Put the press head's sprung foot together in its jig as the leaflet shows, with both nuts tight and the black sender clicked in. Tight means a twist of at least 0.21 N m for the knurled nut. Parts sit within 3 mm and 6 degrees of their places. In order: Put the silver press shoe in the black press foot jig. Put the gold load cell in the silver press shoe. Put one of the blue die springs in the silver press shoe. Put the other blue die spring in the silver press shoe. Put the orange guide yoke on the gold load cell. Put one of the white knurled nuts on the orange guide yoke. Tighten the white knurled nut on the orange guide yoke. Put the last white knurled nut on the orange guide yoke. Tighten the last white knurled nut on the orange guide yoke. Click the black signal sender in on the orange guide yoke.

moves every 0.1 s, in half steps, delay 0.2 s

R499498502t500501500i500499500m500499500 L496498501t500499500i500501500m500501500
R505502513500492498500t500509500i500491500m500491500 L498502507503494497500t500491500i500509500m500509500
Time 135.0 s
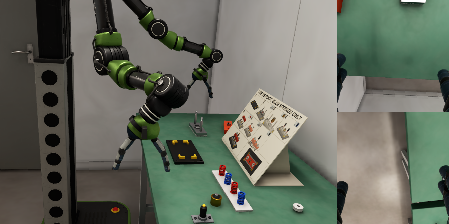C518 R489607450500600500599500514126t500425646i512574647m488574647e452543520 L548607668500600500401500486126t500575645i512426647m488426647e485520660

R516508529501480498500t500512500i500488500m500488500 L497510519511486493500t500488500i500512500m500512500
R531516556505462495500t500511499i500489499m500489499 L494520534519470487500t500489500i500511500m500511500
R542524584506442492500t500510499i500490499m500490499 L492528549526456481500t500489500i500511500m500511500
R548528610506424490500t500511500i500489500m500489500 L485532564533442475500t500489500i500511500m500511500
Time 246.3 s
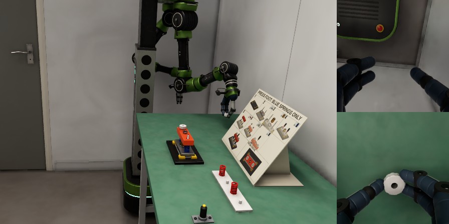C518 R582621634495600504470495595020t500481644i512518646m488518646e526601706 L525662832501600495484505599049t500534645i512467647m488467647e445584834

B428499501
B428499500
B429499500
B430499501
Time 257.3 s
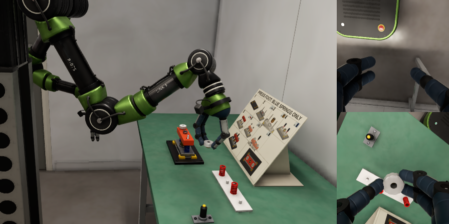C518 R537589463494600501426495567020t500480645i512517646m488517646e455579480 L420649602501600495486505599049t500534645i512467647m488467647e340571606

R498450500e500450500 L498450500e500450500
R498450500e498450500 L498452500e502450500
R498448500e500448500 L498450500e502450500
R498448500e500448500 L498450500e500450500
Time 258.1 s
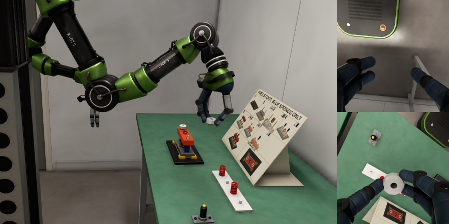C518 R537571463494600501426495567020t500480645i512517646m488517646e455561480 L420631602501600495486505599049t500534645i512467647m488467647e340553606

R498450499e500450500 L498452500e502450500
R496448499e500450500 L500450498e502450500
R496448501e500450500 L500450498e502450500
R498452500e498450500 L498454500e502450500
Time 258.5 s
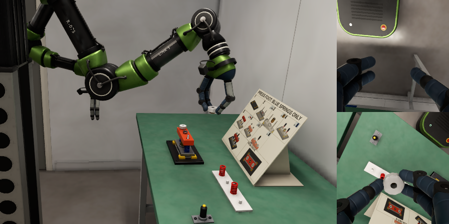C518 R537562463494600501426495567020t500480645i512517646m488517646e455552480 L420622602501600495486505599049t500534645i512467647m488467647e340544606

R498464500e494454501 L498464500e502454500
R498478500e494470501 L498478500e502468500
hold
hold
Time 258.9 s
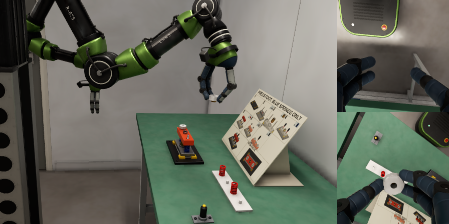C518 R537554463494600501426495567020t500480645i512517646m488517646e455543480 L420614602501600495485505599049t500534645i512467647m488467647e340536606

hold
hold
hold
R494508518500494500500
R493524539500486500500
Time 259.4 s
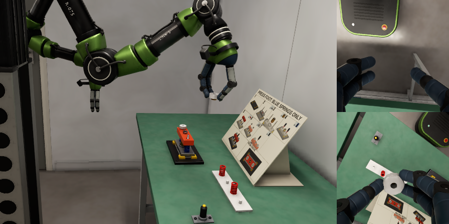C518 R537553463494600501426494567020t500480645i512517646m488517646e454542480 L420613602501600495486505599049t500534645i512467647m488467647e340534606

R490546572500474500500 L498498500
R488564597501466498500
R485580619501458498500
R483588629501454498500
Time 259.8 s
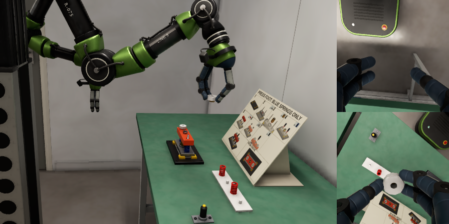C518 R537557469494600501421495561020t500480645i512517646m488517646e451543482 L420613602501600495486505599049t500534645i512467647m488467647e340534606

R482590634502452500500
R482592634504452499500
R482592634504452499500
R482592636504452499500
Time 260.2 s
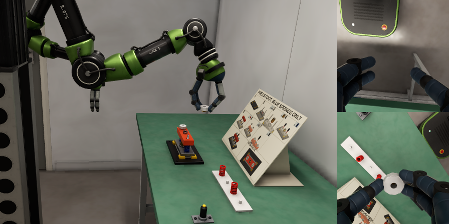C518 R534572491494600499407495537020t500480645i512517646m488517646e442547488 L420613602501600495486505599049t500534645i512467647m488467647e340534606

R482592636503452497500
R484590633503452497500
R484586627504454499500
R486576616504460499500
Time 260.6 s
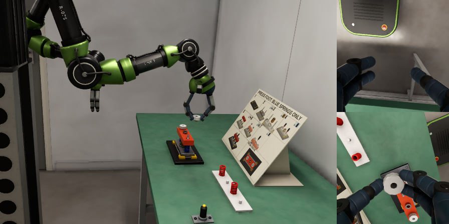C518 R531589515494600499401494509020t500480645i512517646m488517646e436549492 L420613602501600495486505599049t500534645i512467647m488467647e340534606

R488560589502468500500t500515495i500488496
R492542561502478500500
R495522532502488500500
hold
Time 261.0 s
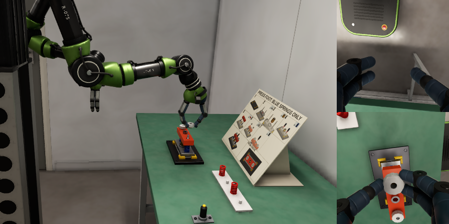C518 R529603535495600498402494483020t500480645i512517646m488517646e437548496 L420613602501600495486505599049t500534645i512467647m488467647e340534606

R499500502
hold
hold
hold
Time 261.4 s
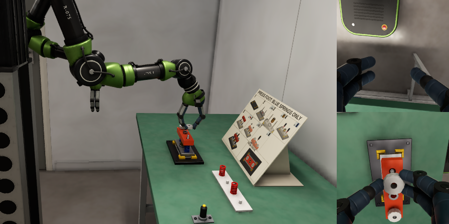C518 R529606540495600498403495478020t500481645i512517646m488517646e437548497 L420613602501600495486505599049t500534645i512467647m488467647e340534606

hold
R500498498
hold
R500496498
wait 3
R498516500498500499500
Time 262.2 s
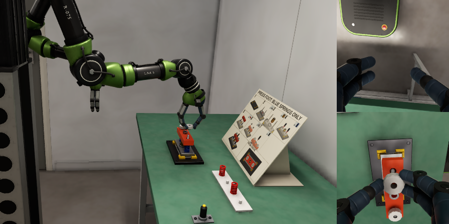C518 R529606540495600499403495478020t500481645i512517646m488517646e438548497 L420613602501600495486505599049t500534645i512467647m488467647e340534606

R496532501
R496538501496500499500
R496532501
R498524499
R498520499
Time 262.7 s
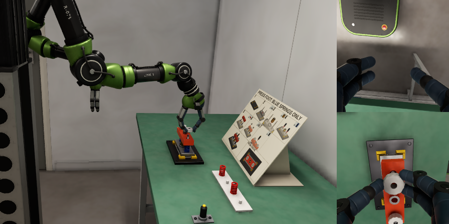C518 R529610540495600497403495478020t500481645i512517646m488517646e438547498 L420613602501600495486505599049t500534645i512467647m488467647e340534606

R498516499
R498512499502504500500
R498506499502528500500
R498502499500560500500
